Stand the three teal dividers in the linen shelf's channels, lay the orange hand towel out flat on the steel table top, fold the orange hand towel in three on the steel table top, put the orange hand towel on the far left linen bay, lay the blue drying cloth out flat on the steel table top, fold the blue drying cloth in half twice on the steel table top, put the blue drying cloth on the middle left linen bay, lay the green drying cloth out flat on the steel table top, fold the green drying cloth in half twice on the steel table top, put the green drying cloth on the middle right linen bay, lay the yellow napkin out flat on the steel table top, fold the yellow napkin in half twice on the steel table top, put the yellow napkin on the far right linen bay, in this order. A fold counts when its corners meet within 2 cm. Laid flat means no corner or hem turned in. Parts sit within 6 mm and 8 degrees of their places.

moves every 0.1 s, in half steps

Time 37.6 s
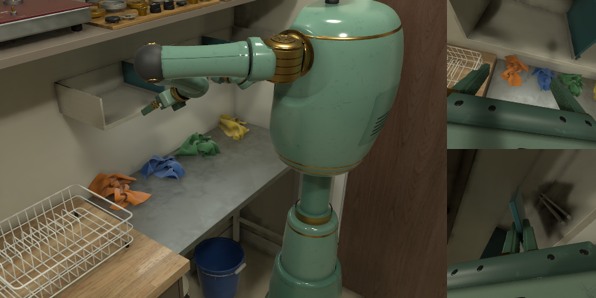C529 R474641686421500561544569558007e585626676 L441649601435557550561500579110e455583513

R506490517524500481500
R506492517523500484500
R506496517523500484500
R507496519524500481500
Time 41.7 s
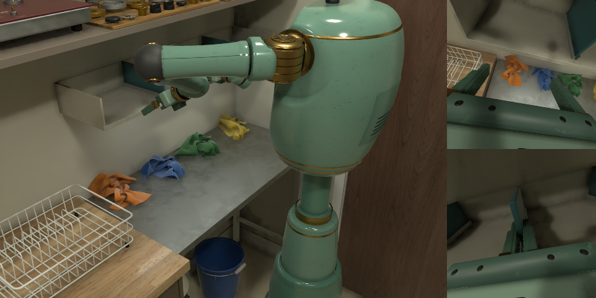C529 R473647703421500561561500579007e582616680 L441649601435557550561500579110e455582513

R500502502500500500527
hold
hold
hold
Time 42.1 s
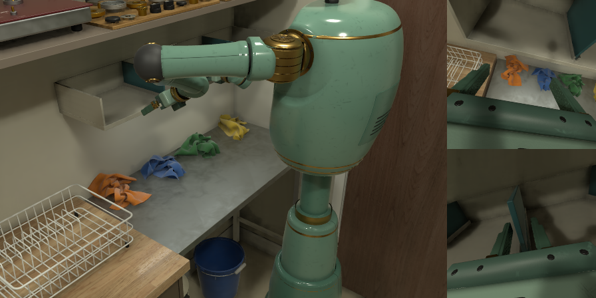C529 R473647703421500561561500579034e582616680 L441649601435557550561500579110e455582513

hold
hold
hold
hold
R510498491500500500505
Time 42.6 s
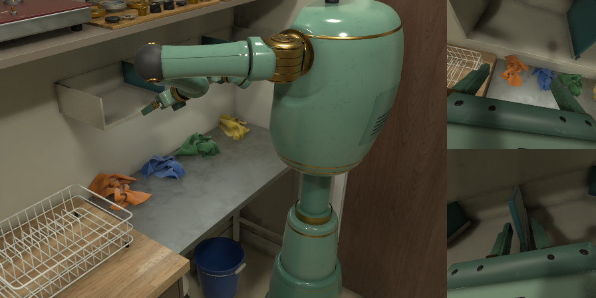C529 R473647703421500561561500579034e582616680 L441649601435557550561500579110e455582513

R522494482500500500506
R537492474
R545492468500500500506
R548494463
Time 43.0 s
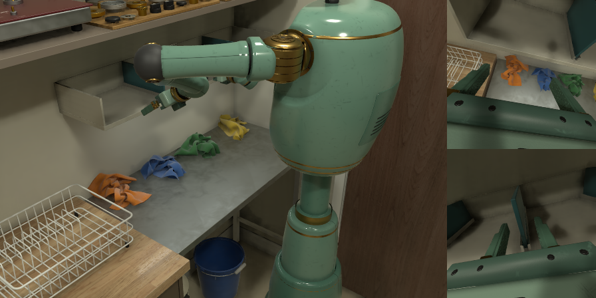C529 R480646698421501561561500579046e588617682 L441649601435557550561500579110e455582513

R547494459499500496516e535498509
R539496451491500488500e525492510
R529500443485500481515
R519504435482500478500
